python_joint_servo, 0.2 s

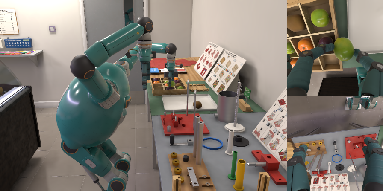R joints 70 135 1 109 144 -112 -55, 288 -350 307, 0 0 -100, 0 100 0, 126, tips 0 -75 146, 12 74 147, -12 74 147. L joints 121 100 -73 120 -74 98 -48, 428 341 104, 1 10 -100, -12 -99 -10, 89, tips 0 50 145, 12 -9 143, -12 -103 128. Torso joints 335. Base. Camera 345 -1449 629, -6 94 -33, 100 5 -2
right.servo_j([1.219, 2.352, 0.013, 1.902, 2.506, -1.963, -0.962])
right.gripper.move(0.126)
right.move_thumb(0.000, -0.075, 0.146)
right.move_index(0.012, 0.074, 0.147)
right.move_middle(-0.012, 0.074, 0.147)
left.servo_j([2.105, 1.748, -1.273, 2.098, -1.296, 1.717, -0.842])
left.gripper.move(0.089)
left.move_thumb(0.000, 0.050, 0.145)
left.move_index(0.012, -0.009, 0.143)
left.move_middle(-0.012, -0.103, 0.128)
torso.move(0.335)
base.move(0.000, 0.000, 0.000)

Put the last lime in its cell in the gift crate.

left.servo_j([2.085, 1.833, -1.268, 2.122, -1.268, 1.734, -0.632])
left.gripper.move(0.074)
left.move_thumb(0.000, 0.040, 0.145)
left.move_index(0.012, 0.002, 0.138)
